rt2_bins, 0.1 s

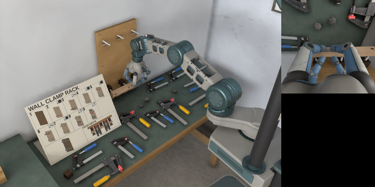R 749 180 133, 13 2 -99, 63 77 10, 26, tips 0 -22 156, 22 0 157, 0 23 157, -24 0 156. Base. Camera -412 940 1119, 65 -45 -61, -57 -82 0

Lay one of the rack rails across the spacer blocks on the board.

0 130 128 128 128 128 128 237 128 128 128 128 128 128 128 128 128 128 128 128 128 128 128
